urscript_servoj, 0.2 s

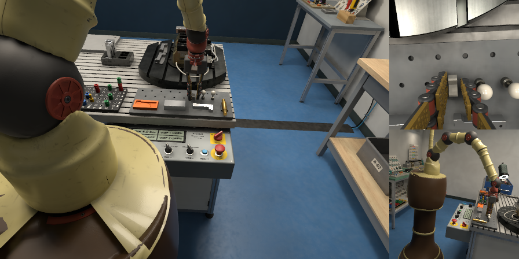R joints 33 42 33 69 0 36 -19, 585 -352 936, 0 0 -100, -23 -97 0, 22. Torso joints 410. Base. Camera -250 -154 1505, 72 -18 -67, -21 -98 4
servoj([0.5675, 0.7275, 0.5743, 1.2116, 0.0033, 0.6254, -0.3375])
rq_move(212)
set_torso([0.410])
set_base([0.000, 0.000, 0.0000])

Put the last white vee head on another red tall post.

rq_move(254)
